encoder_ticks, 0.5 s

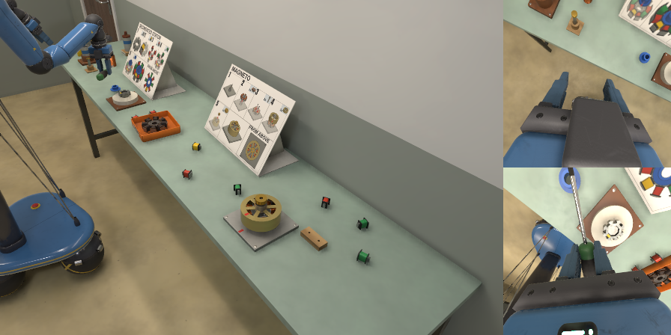R joints -12 17 93 0 -110 154, 521 -123 152, 0 0 -100, 62 -79 0, 27. L joints 6 -10 136 3 -95 -4, 449 242 242, 52 0 -86, 0 -100 0, 68. Torso joints 795. Base. Camera -388 -1726 836, 64 50 -59, 62 -78 1
1914,2237,3110,2047,797,3795,27,2113,1940,3594,2081,963,1997,68,795,0,0,2048

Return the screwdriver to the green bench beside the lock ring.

1916,2237,3111,2048,797,3793,0,2109,1939,3595,2079,964,2000,68,795,10,44,2049
